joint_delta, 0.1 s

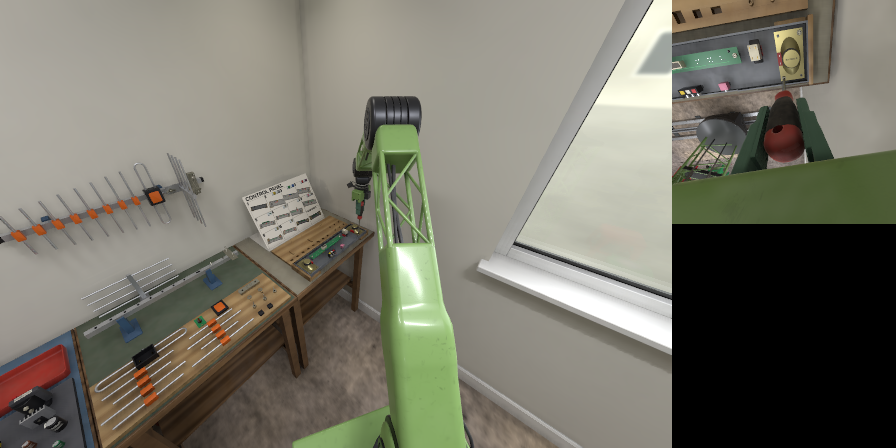R joints 14 46 83 0 51 -55, 944 -228 156, 0 0 -100, 64 -76 0, 32. Torso joints 615. Base. Camera 25 170 760, 79 -23 -56, -28 -96 0

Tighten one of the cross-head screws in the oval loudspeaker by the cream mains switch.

R500502502499495630469 B500500500
